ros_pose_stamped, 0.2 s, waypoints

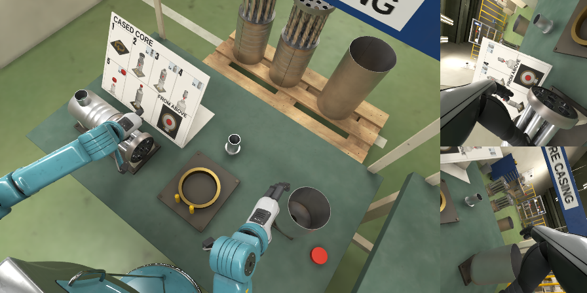R 464 -126 243, 28 -38 -88, 95 26 19, 96, tips 15 -36 106, 21 130 107, 4 130 108. L 440 376 163, 1 45 -89, -100 1 -1, 96, tips 15 12 123, 21 -106 124, 4 -106 125. Base. Camera 245 -71 956, 38 22 -90, 60 -80 6
right_pose: {position: {x: 0.4644, y: -0.1256, z: 0.2432}, orientation: {x: 0.606, y: 0.758, z: -0.060, w: 0.236}}
right_gripper: {position: 0.0960}
right_thumb: {thumb_x: 0.0149, thumb_y: -0.0360, thumb_z: 0.1061}
right_index: {index_x: 0.0211, index_y: 0.1296, index_z: 0.1073}
right_middle: {middle_x: 0.0039, middle_y: 0.1301, middle_z: 0.1080}
left_pose: {position: {x: 0.4401, y: 0.3762, z: 0.1632}, orientation: {x: -0.686, y: 0.689, z: 0.161, w: 0.168}}
left_gripper: {position: 0.0960}
left_thumb: {thumb_x: 0.0152, thumb_y: 0.0120, thumb_z: 0.1231}
left_index: {index_x: 0.0212, index_y: -0.1056, index_z: 0.1242}
left_middle: {middle_x: 0.0041, middle_y: -0.1062, middle_z: 0.1253}
base: {forward: 0.0000, left: 0.0000, turn_left: 0.000}

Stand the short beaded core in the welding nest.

right_pose: {position: {x: 0.4644, y: -0.1256, z: 0.2430}, orientation: {x: 0.606, y: 0.758, z: -0.060, w: 0.236}}
right_thumb: {thumb_x: 0.0146, thumb_y: -0.0364, thumb_z: 0.1068}
right_middle: {middle_x: 0.0040, middle_y: 0.1302, middle_z: 0.1079}
left_pose: {position: {x: 0.4405, y: 0.3775, z: 0.1602}, orientation: {x: -0.686, y: 0.689, z: 0.161, w: 0.168}}
base: {forward: -0.0001, left: 0.0002, turn_left: 0.000}
